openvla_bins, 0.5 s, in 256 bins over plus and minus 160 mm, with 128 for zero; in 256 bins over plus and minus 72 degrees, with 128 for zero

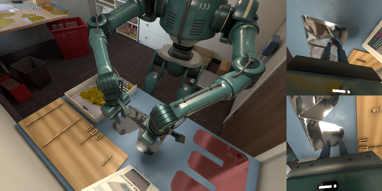R -97 100 606, 8 68 73, -59 62 -51, 26. L 22 171 559, -16 53 84, -60 62 -50, 21. Base. Camera 1371, 8 -67 -74

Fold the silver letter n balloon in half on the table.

133 115 130 126 128 129 206 139 117 131 127 127 128 94 128 128 128
